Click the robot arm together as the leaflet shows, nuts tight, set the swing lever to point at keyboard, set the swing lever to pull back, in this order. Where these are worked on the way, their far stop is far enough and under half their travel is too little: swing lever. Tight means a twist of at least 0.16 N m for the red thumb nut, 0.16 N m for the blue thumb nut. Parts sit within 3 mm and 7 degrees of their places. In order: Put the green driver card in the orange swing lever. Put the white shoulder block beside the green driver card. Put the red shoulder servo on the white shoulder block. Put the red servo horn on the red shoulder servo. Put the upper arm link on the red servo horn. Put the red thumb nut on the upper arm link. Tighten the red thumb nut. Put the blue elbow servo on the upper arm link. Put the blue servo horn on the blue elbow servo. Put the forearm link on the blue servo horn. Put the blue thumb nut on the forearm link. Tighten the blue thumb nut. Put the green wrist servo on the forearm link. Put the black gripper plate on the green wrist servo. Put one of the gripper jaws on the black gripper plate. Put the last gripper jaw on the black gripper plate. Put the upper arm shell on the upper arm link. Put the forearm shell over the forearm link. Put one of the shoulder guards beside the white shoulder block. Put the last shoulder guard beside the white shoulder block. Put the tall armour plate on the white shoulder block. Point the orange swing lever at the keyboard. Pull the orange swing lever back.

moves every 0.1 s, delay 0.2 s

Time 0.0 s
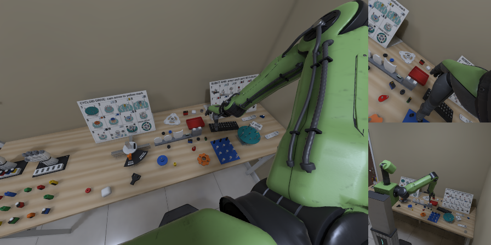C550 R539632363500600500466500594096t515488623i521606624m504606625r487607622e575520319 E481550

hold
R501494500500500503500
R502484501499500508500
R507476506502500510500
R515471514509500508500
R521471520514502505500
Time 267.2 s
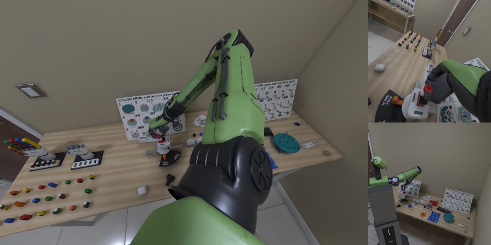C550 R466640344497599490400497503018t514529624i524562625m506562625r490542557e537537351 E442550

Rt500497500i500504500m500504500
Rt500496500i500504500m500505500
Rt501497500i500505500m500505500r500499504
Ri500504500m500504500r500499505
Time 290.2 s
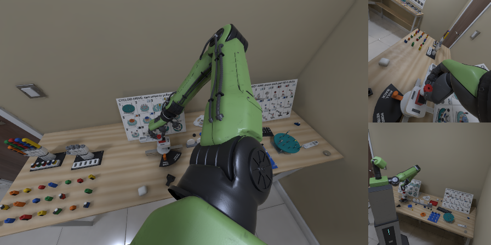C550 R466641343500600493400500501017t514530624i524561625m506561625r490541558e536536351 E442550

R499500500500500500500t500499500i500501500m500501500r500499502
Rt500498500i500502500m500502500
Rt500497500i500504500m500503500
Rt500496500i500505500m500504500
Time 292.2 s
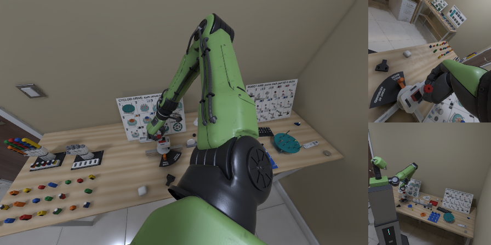C550 R466641343502599514418510444021t515526624i524562626m506562626r490540566e521529351 E442550

Rt501516497i499493497m500495497r500500497
Ri499492497m499494497r500500497
R499500500500502500500i498490497m499492497r500500497
R499500500498512500500r500500497
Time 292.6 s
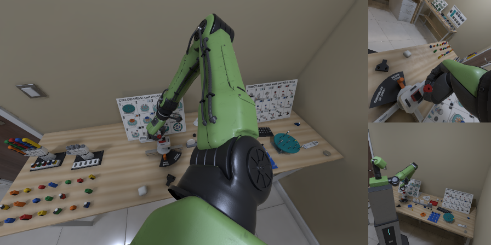C550 R466641343503599514418510444017t515529624i524561626m507562625r490540563e521529351 E442550

R499500501495523501500i498491497m500493497r500500497
R500500502492528502500t502514496r500500497
R501500503491529503500
R501500503490529504500r500501498
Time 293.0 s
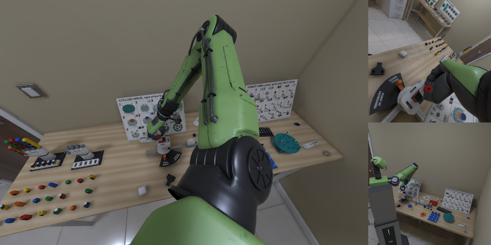C550 R466641343504600508407507463017t514529624i524560626m506561625r490540560e526531351 E442550

R501500502490527504500
R500500501493517503500
Rt502510498i499493498m500495498r500501499
Rt501503499i500498499m500498499r499500500
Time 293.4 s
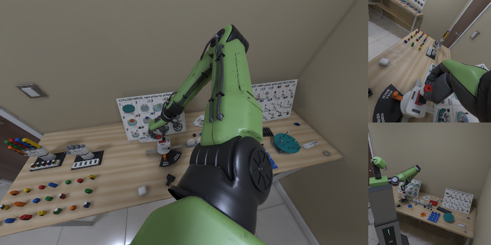C550 R466641343500600493400500501016t514530624i524561626m506562625r490541557e535536351 E442550

Rt500499500i500501500m500501500r500499501
R500500500500500500500t500498500i500502500m500502500r500499501
Rt500497500i500503500m500503500
Rt500496500i500504500m500504500
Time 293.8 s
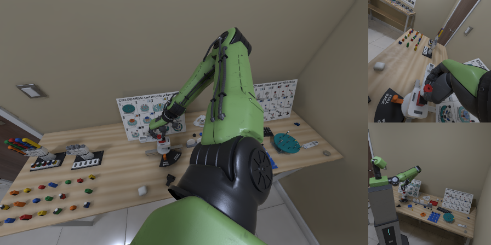C550 R466641343499600492400499503020t514528624i524562626m506563625r490541558e536536351 E442550

Rt501496500i499507500m500506500r500500504
Rt501498500r500499505
Rr500499506
Rr500500504
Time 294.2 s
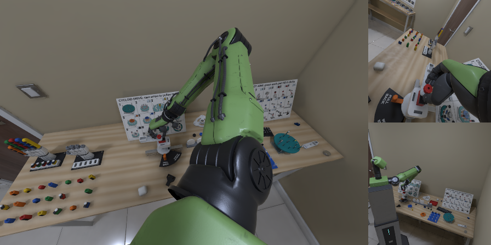C550 R466641343499600492400499503031t515524624i524569626m506569625r490540561e536536351 E442550

R500500499501497500500
R499500498506483498500r500500502
R499499498512467496500r500500501
R499499497514458496500
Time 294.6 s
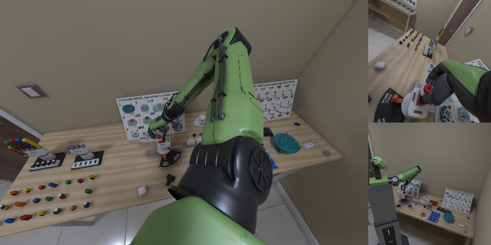C550 R466641343501600495400500494032t515523624i524570626m506570625r490540565e534535351 E442550

R499500497512459497500t500504500i500495499m500496500
R500501498507473498500i500494499m500495500
Rt500504500i500495500m500495500
Rt500504500i500496500m500495500
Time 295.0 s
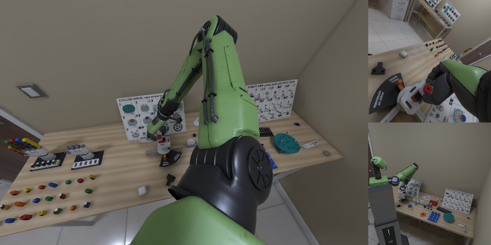C550 R466641343503599513417510445025t515526624i524566625m506567625r490540566e522529351 E442550

R500500500500500500500i500496500m500495500
Rt500499500i500495500m500498500
Rt501503499i500499499m500498499
Rt501509498i499497499m500496498r500501498
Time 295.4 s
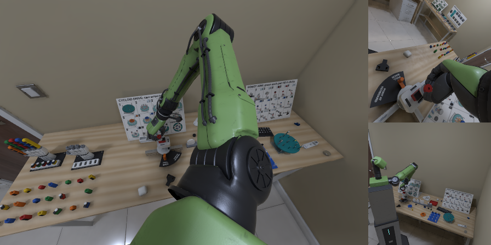C550 R466641343503599514418510444020t515528624i524562626m506563626r490540566e521529351 E442550

R500500500500502500500t501511497r500500497
R500500501497512501500r500500497
R499500501495523501500i499495499m500495499r500500497
R499500501493529502500m500495498r500500497
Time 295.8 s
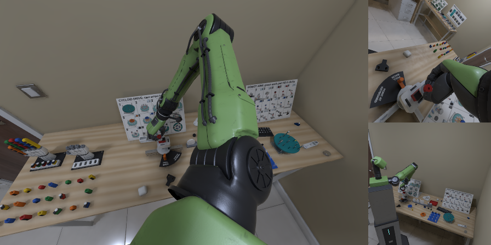C550 R466641343503599512414509449018t515529624i523562625m506562625r490540563e522529351 E442550

R500500502491530503500t501509498r500500497
R500500502490529504500
R501500502490526503500r500501497
R500500501493517502500
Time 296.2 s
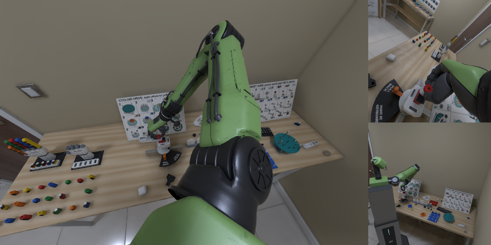C550 R466641343502600498401502488018t514529624i523562626m507562625r490540560e532534351 E442550

Rt501507499i500497499m500496499
Rt500502500i500499500m500499500r500499501
Rt500499500i500501500m500501500r500499502
Rt500498500i500502500m500502500
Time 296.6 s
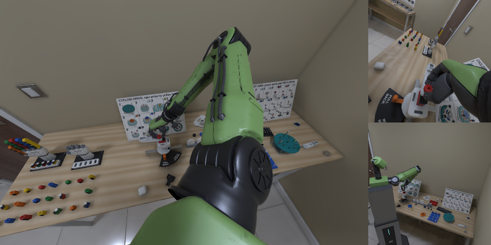C550 R466641343500600492400500503020t514528624i524562626m507563626r490540559e535536351 E442550

Rt500497500i500504500m500503500
Rt500496500i500505500m500504500
Rt501496500i500506500m500505500r500500503
R500500500t501499500r500500505
Rt501500500r500500505
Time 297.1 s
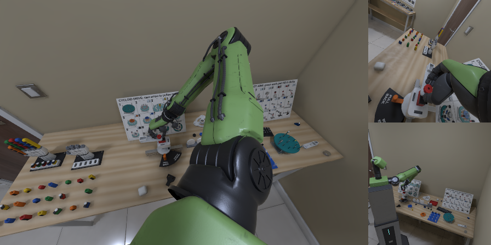C550 R466641343500600492400500503029t514524624i524568626m507568625r490540560e535536351 E442550

hold
R500500500501497500500r500500502
R499500499506483498500
R499499497512468497500
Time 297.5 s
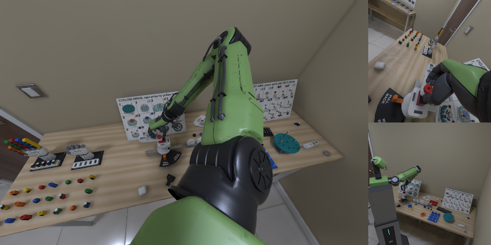C550 R466641343500600493400500501031t515524624i524570626m507570626r490540565e535536351 E442550

R499499497514458496500
R499500497512458497500t500504501i500495500m500495500
R500501498507473498500i500494500
Rt500505500i500494500m500494500
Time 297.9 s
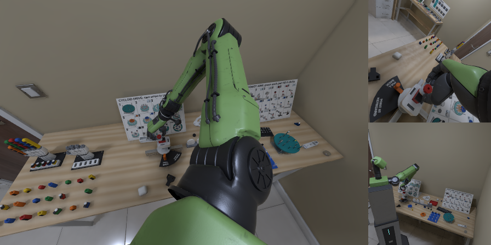C550 R466640343503599511413508451029t515525624i524569626m507568626r490540566e523529351 E442550

Rt500501500i500494500m500494500
Ri500494500m500494500
Rt500502499i500498499m500499499
Rt501508498i499496498m499497498
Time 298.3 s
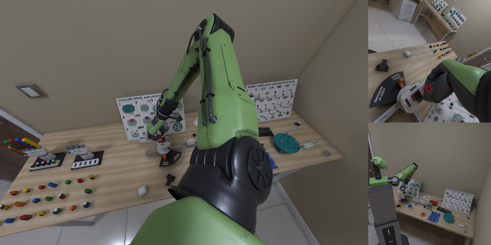C550 R466640343502599513418509444021t515527625i524562626m507562626r490540566e521529351 E442550

Rt501514497i499495498m499495498r500500497
R500499500500502500500t501512497
R500499500498512500500m500495498r500500497
R499500501495523501500i499494498r500500497
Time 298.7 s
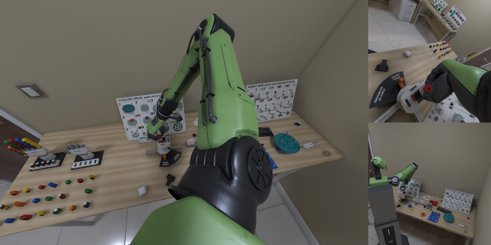C550 R466640343502599513417509445018t515529624i524562626m506562626r490540563e521529351 E442550

R500500502493529502500
R500500502491529503500r500500497
R500499502490528503500
R500500502490526504500r500501497
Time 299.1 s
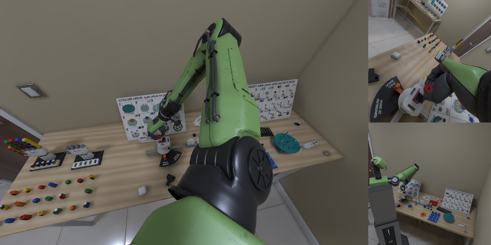C550 R466641343503600503403504478017t514529624i524561625m506562625r490540560e529532351 E442550

R500500501493517503500
R500500500t501507499i499496499m500496499
Rt500502500i500499500m500499500r500499501
Rt500499500i500501500m500501500
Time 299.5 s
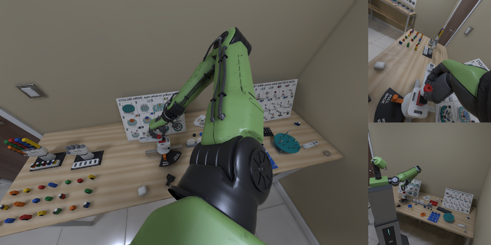C550 R466640343499600492400499503018t514529624i524561625m506562625r490541557e535536351 E442550

Rt500498500i500502500m500502500
Rt500497500i500504500m500504500
Rt500496500i500505500m500505500
Rt501496500i500506500m500506500r500500504
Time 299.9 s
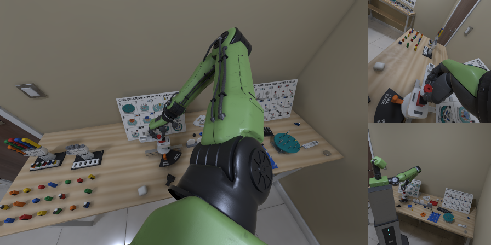C550 R466640343499600492400499503023t514526625i524564625m506564626r490540558e536536351 E442550

Rt501499500r500500505
Rr500500505
Rr500500504
R500499500501497499500
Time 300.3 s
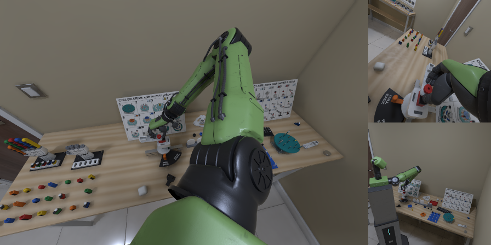C550 R466640343499600492400499503031t514524625i524569625m506570626r490540563e536536351 E442550

R500499498506483498500
R499499497512468497500
R499500497514458496500
R499501497513459496500
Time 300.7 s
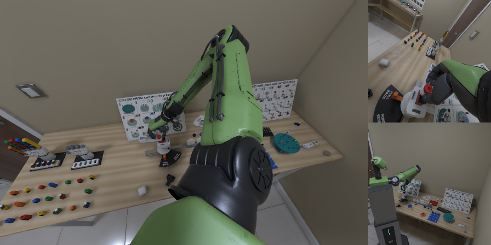C550 R466640343502600501402502480031t514524625i524570625m506570626r490540566e530533351 E442550

R499501498507473498500
R500500499
hold
hold
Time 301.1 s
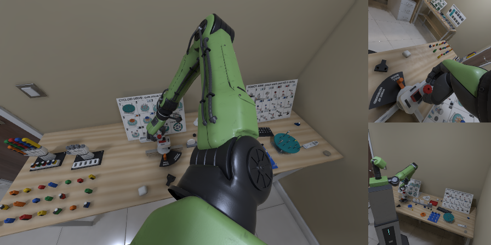C550 R466640343503599514418510444031t514524625i524570625m506570626r490540566e521528351 E442550

R501499501499500501500
R502499501498500502500t501505500i500495500m500495500
R502499501498500501500t501506500m500494500
Rt500506500i500494500m500494500
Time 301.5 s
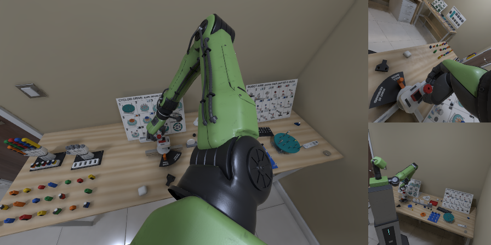C550 R466640343501599512418508444029t515525625i524568626m506569626r490540566e523529351 E442550

Rt500505500i500494500m500494500
Rt500504500i500499500m500499499
Rt500503499i499498499m500497498
R501500500t501509497i499496498m500495498r500500498
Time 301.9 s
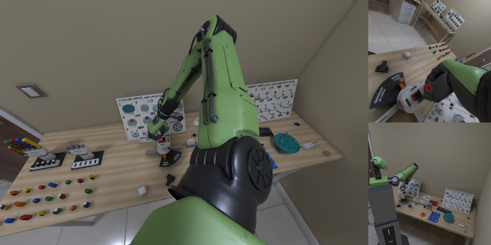C550 R466640343501599511418507444019t515530625i524564626m506564626r490540566e523529351 E442550

Rt501514496i499493498m499493498r500500497
R500500500499502500500t501514496i499492498m499492497r500500497
R500500500496512501500t501514496r500500497
R500499501493523502500t501512496i499493498m500493497r500500497
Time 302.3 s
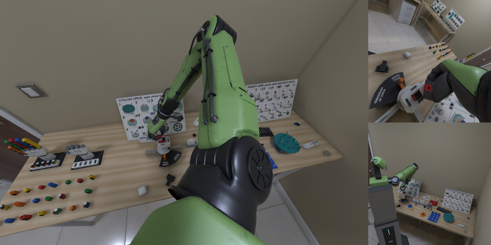C550 R466640343501599511417507445017t515531624i524563625m506564626r490540563e523530351 E442550

R501499502491529502500t501510497i499495498m500495498r500500497
R501500502489530503500r500501497
R500500502487529504500m500493498r500501497
R500500502487526504500t502510497i499493498
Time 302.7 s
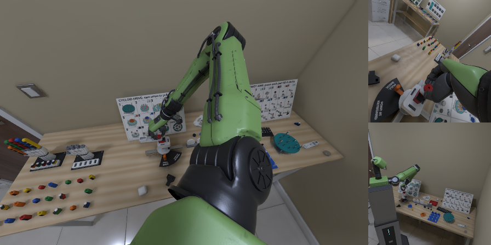C550 R467641343500600498402499478017t514532624i524564625m506564625r490540559e533535351 E442550

R501500502491516502500r500501498
R500500501t502508498i499495499m500495498r500501499
R499500500500501500500t500502499i499498499m500498499r500500501
Rt500499500i500501500m500501500
